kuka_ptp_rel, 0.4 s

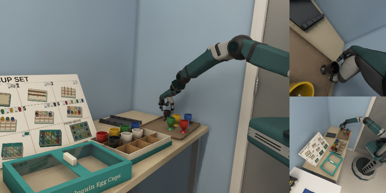R joints -24 63 58 20 -22, 752 317 67, 16 -18 -97, 74 67 0, 35, tips 15 13 124, 15 81 125, 6 44 74. Torso joints 618. Base. Camera -521 615 354, 98 -13 -16, -12 -99 6

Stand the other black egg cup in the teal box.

PTP_REL {A1 0.06, A2 0.55, A3 -0.05, A4 -0.49, A5 -0.04}
GRIP(35.0)
